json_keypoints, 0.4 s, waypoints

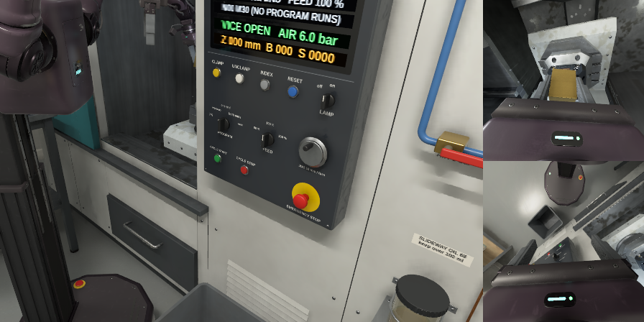R 322 -2 1339, -7 1 -100, -18 98 2, 110. L 441 622 1159, 25 0 -97, -50 86 -13, 48. Camera 464 -994 1474, 11 89 -45, 99 -10 5
{"right": {"points": [330.6, -3.1, 1458.9, 334.0, -65.7, 1337.7, 310.0, 62.0, 1340.8]}, "left": {"points": [411.1, 622.0, 1275.2, 423.8, 651.2, 1154.6, 457.5, 593.0, 1163.1]}}

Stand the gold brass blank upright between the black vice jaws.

{"right": {"points": [330.8, -3.4, 1458.9, 334.0, -66.0, 1337.7, 310.1, 61.7, 1340.7]}, "left": {"points": [490.7, 645.0, 1281.9, 509.3, 693.4, 1169.9, 546.0, 649.0, 1171.6]}}
